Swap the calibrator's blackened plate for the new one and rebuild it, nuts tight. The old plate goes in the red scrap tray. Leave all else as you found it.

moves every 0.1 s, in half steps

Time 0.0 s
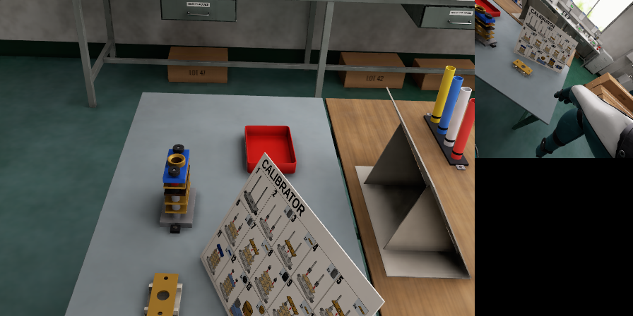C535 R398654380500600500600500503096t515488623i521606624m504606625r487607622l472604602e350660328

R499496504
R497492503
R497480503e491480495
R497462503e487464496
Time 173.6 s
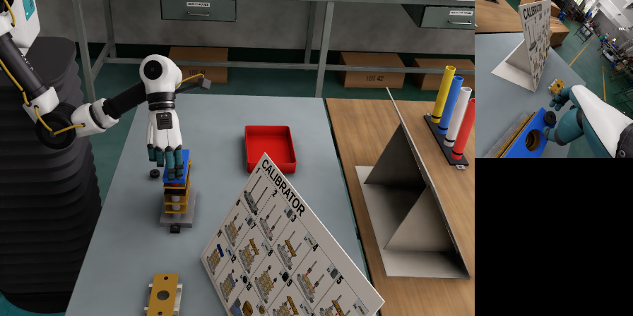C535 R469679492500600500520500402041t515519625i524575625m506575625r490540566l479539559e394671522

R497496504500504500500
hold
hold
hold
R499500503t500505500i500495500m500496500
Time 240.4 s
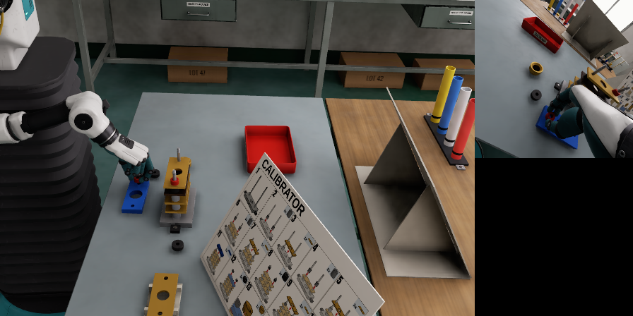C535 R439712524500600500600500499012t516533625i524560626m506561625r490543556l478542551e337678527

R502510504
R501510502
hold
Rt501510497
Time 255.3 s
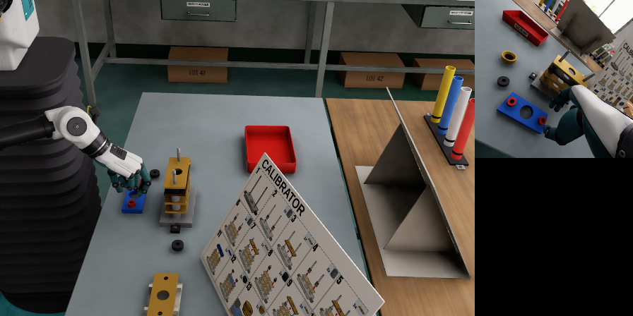C535 R439703501500600500600500499035t515521624i524572625m506572625r490540566l479539559e338655477

hold
hold
R516464505t500488500i500512500m500512500
R531428509t500483500i500517500m500517500
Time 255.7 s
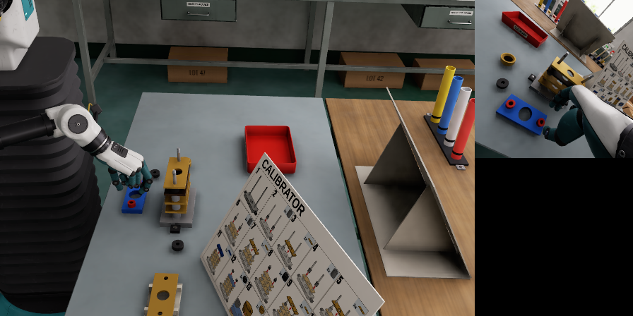C535 R441700502500600500600500499047t515516624i524578626m507578626r490540566l479539559e339655476

R547404510m500514500
R553404512
R554408514t500498500
R554414516
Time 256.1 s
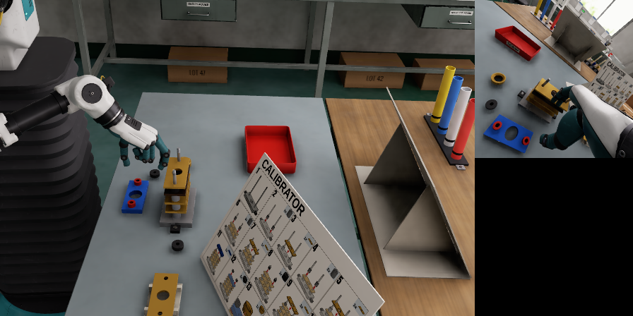C535 R450682503500600500600500499069t515505624i524589625m507588625r490540566l479539559e353650470

R567434514
R580456514
R579486515
R566508512
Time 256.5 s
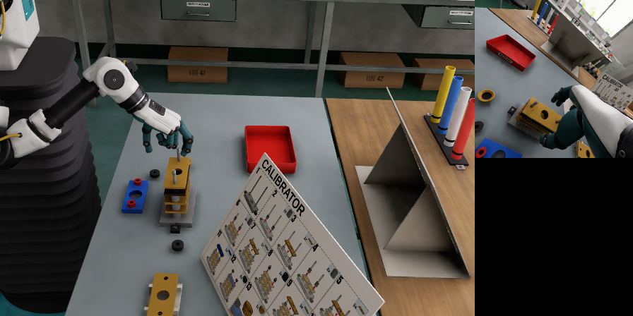C535 R465675505500600501600500499068t515505624i524589625m507588625r490540566l479539559e371664487

R543528506
R521538503
R504544500
R498544501
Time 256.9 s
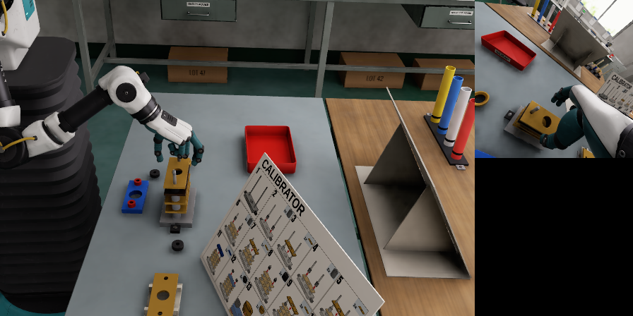C535 R469683505499600500600501499068t515505624i524589625m507588625r490540566l479539559e375669496

R498536501
R499528503
R499524503
R497520504
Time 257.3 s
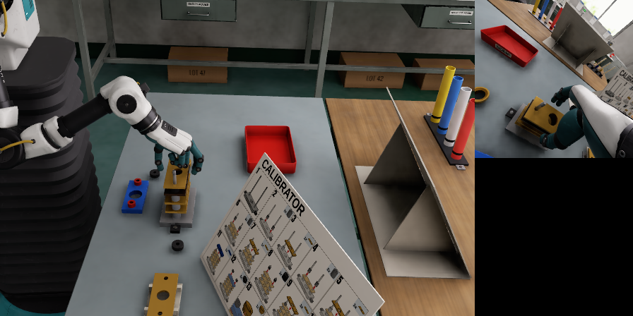C535 R469689505500600500600500499068t515505624i524589625m507588625r490540566l479539559e372671499

R498512501
R498504501
hold
R499496503
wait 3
R499496503
hold
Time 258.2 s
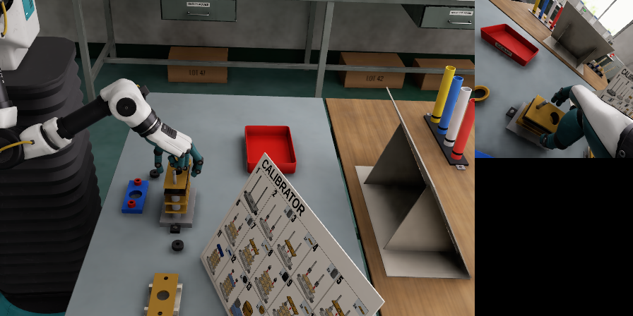C535 R469690505500600500600500499068t515505624i524589625m507588625r490540566l479539559e371672499

hold
R499496503
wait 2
Rt500506500i500495500m500495500
hold
Ri500495500m500495500
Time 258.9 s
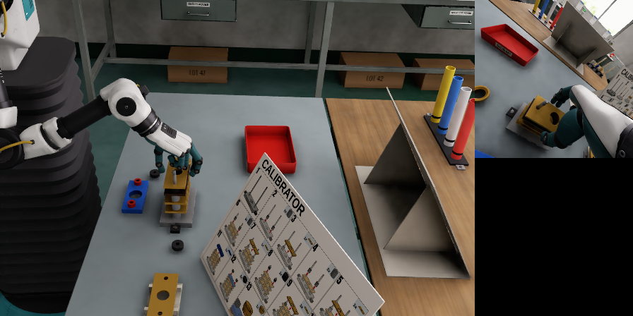C535 R469690506500600500600500499059t515510624i524584625m506584626r490540566l479539559e371672499

Rt500505500i500495500m500495500
Ri500495500m500495500
Rt500504500i500495500m500495500
Rt500504500i500495500m500495500
Rt500504500i500495500m500499500
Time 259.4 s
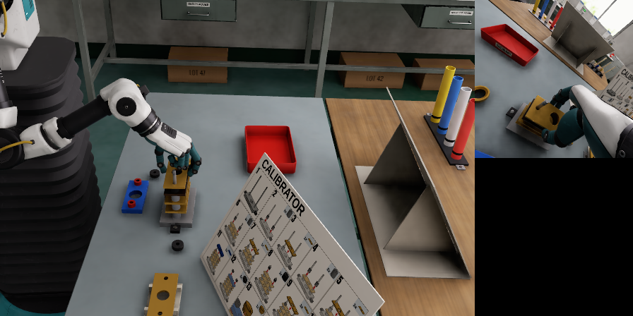C535 R469690506500600500600500499049t515514624i524578626m506578626r490540566l479539559e371672499

Rt500504500i500498500m500498499
Rt501516498i499494499m500492498r500501498l500501498
Rt502526495i499488498m499487497r500500497l500500497
Rt502529493i499486497m499486496r500500497
Rt502529493i499484497m499484496r500500497l501500497
Rr500500497
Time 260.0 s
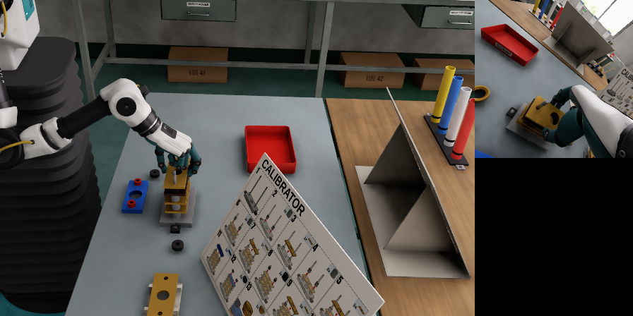C535 R469690506500600500600500499046t515516624i524577625m506578625r490540562l479539556e371672499

R498490501l501501498
R498484501t502529493r500501497l500500498
R500478500
R501476502r500501497l500500498
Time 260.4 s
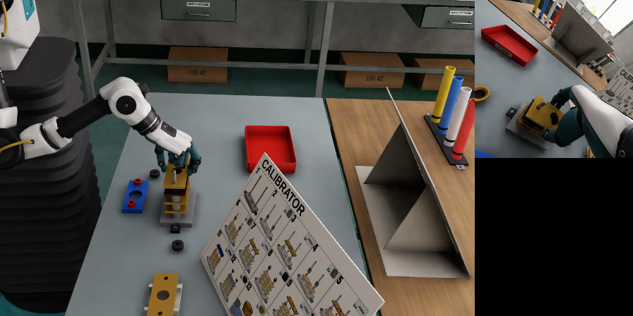C535 R469689505500600500600500499046t515516624i524577625m506577626r490541559l479540554e371671498

R499474503
R499474503
R499474503r500501499l500501499
R499476503
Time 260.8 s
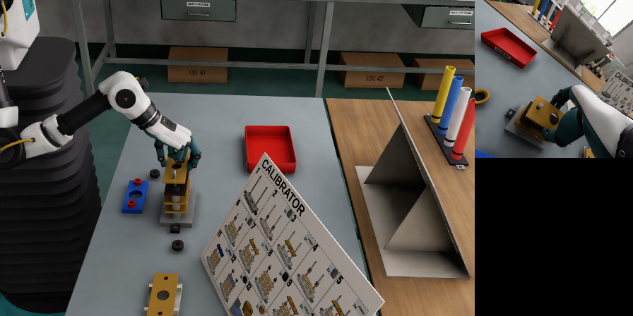C535 R469685505500600500600500499046t515516624i524577625m506577626r490541557l479540552e373670497

R499476503
R497476504r499501499l500501499
R497476504
R499476503
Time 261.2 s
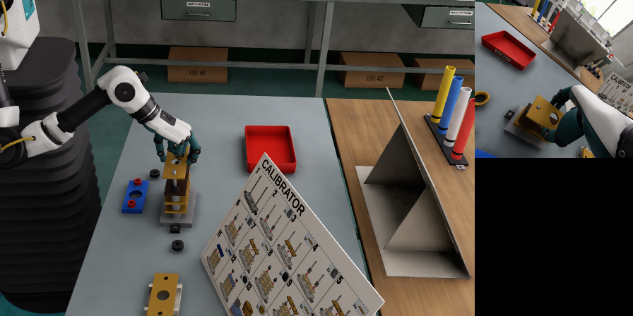C535 R469681506500600500600500499046t515516624i524577625m506577626r490542556l478541551e374669496

R500476500
R500478500
R498478501
R499480503
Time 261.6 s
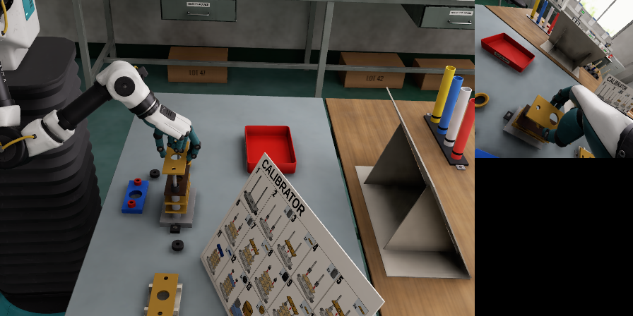C535 R469677505500600500600500499046t515516624i524577625m506577626r490542556l478542551e376668494

R499484503
hold
hold
R499496503
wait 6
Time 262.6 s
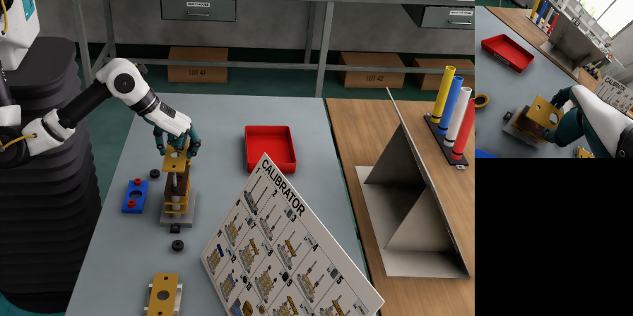C535 R469676505500600500600500499046t515516624i524577625m506577626r490542556l478542551e376668494

R492492506
R485490510
R474486515
R464486518497500499500
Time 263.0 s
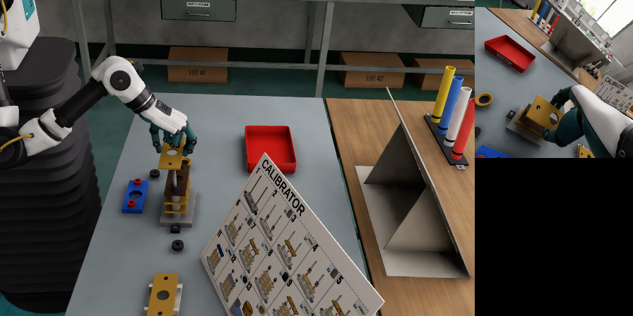C535 R466675507500600500600500499046t515516624i524577625m506577626r490542556l478542551e375668493

R451490522496500500500
R443500524494500501500
R439510526492500502500
R440520523492500502500
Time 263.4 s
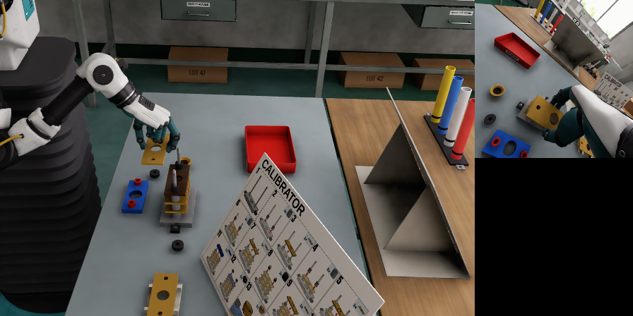C535 R455676511500600496600500499046t515516624i524577625m506577626r490542556l478542551e367671497

R448534521
R457546517
R462554514
R463556511
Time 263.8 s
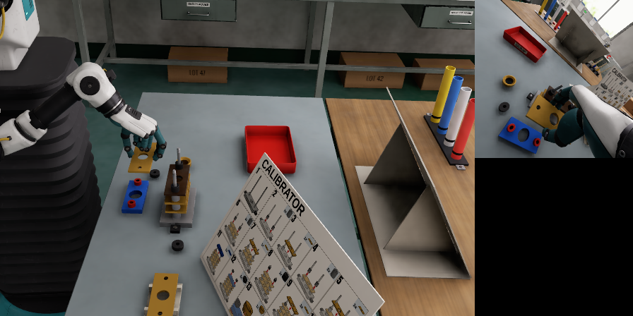C535 R446686513499600495600501499046t515516624i524577625m506577626r490542556l478542551e355675504

R464558509
R466558508
R472554507
R479548508
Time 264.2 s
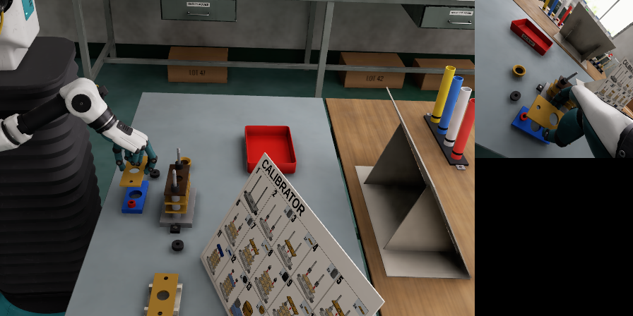C535 R440697514499600495600501499046t515516624i524577625m506577626r490542556l478542551e343676509

R490544507
R498542505
R501542502
R501540502
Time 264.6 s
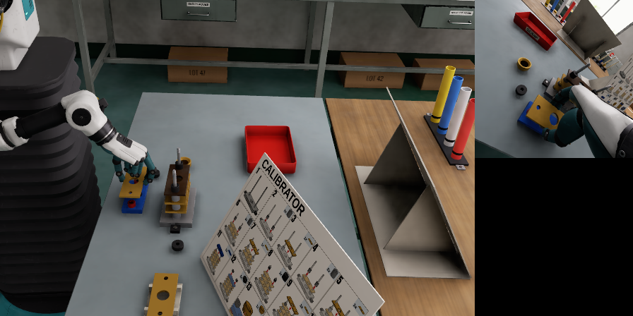C535 R439707515499600495600501499046t515516624i524577625m506577626r490542556l478542551e338676513

R501528502
R501516502
R501506502
hold
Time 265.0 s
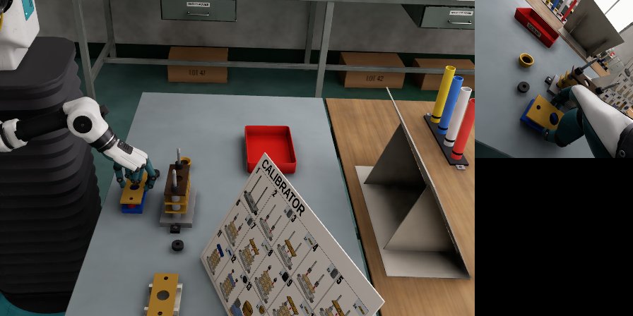C535 R439710515499600495600501499046t515516624i524577625m506577626r490542556l478542551e337676514

hold
hold
R501502502
R501506502497500499500
R501508502
